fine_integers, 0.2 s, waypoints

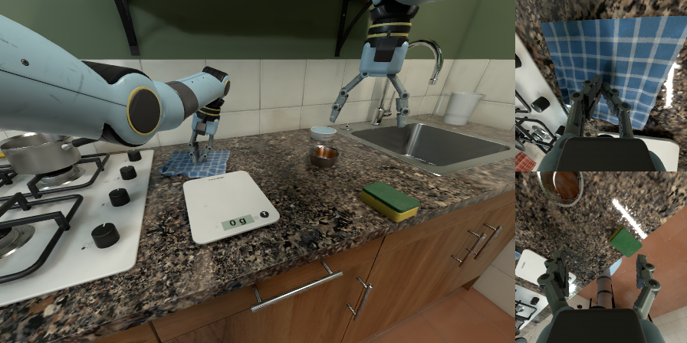R 642 6 170, 0 0 -100, 0 -100 0, 104. L 608 444 16, -14 28 -95, 41 -86 -31, 0. Head 24 29. Camera 156 37 289, 80 36 -48, 41 -91 0
64188,582,16988,-31413,20,-6,10400,60826,44391,1620,-27624,-6239,1052,0,4223,5006

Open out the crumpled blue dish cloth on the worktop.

64164,546,17005,-31411,27,-8,10396,60019,46196,2620,-29055,-6523,602,2200,4229,4998
